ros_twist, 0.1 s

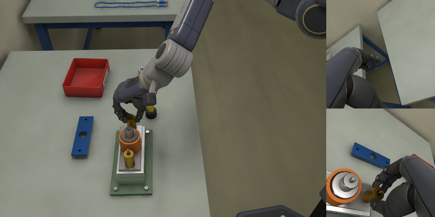R 524 -247 119, -1 -1 -100, 91 -42 0, 15, tips 15 30 124, 24 61 126, 6 60 125, -10 41 57, -21 41 52. L 413 302 277, 0 0 -100, -100 0 0, 96, tips 15 12 123, 21 -106 124, 4 -106 125, -13 -107 122, -28 -104 102. Base. Camera 540 358 760, -12 -69 -71, -98 18 -1

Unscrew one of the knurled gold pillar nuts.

right_twist: {linear: {x: 0.000, y: 0.000, z: 0.000}, angular: {x: 0.02, y: 0.00, z: 1.48}}
right_gripper: {position: 0.000}
right_thumb: {thumb_x: 0.000, thumb_y: 0.000, thumb_z: 0.000}
right_index: {index_x: 0.000, index_y: 0.000, index_z: 0.000}
right_middle: {middle_x: 0.000, middle_y: 0.000, middle_z: 0.000}
right_ring: {ring_x: 0.000, ring_y: 0.000, ring_z: 0.000}
right_little: {little_x: 0.000, little_y: 0.000, little_z: 0.000}
left_twist: {linear: {x: 0.000, y: 0.000, z: 0.000}, angular: {x: 0.00, y: 0.00, z: 0.00}}
left_gripper: {position: 0.096}
left_thumb: {thumb_x: 0.000, thumb_y: 0.000, thumb_z: 0.000}
left_index: {index_x: 0.000, index_y: 0.000, index_z: 0.000}
left_middle: {middle_x: 0.000, middle_y: 0.000, middle_z: 0.000}
left_ring: {ring_x: 0.000, ring_y: 0.000, ring_z: 0.000}
left_little: {little_x: 0.000, little_y: 0.000, little_z: 0.000}
cmd_vel: {linear: {x: 0.000, y: 0.000}, angular: {z: 0.00}}
